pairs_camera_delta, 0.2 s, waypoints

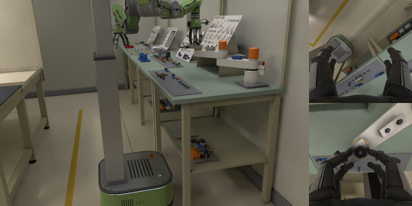R 268 -397 1790, 4 95 30, 20 29 -94, 37, tips 18 -27 147, 18 27 147, -18 26 147, -18 -26 147. L -257 -434 2064, 5 95 30, 52 -28 81, 126, tips 18 74 147, 18 -74 147, -18 -74 147, -18 74 147. Base. Camera 1196, -4 -95 -30

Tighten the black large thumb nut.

R: position x=+0 y=+0 z=+0 grip=-6 thumb thumb_x=+0 thumb_y=+6 thumb_z=+0 index index_x=+0 index_y=-5 index_z=+0 middle middle_x=+0 middle_y=-5 middle_z=+0 ring ring_x=+0 ring_y=+5 ring_z=+0 | L: position x=+0 y=+0 z=+0 | base forward=+0 left=+0 turn_left=+0.0
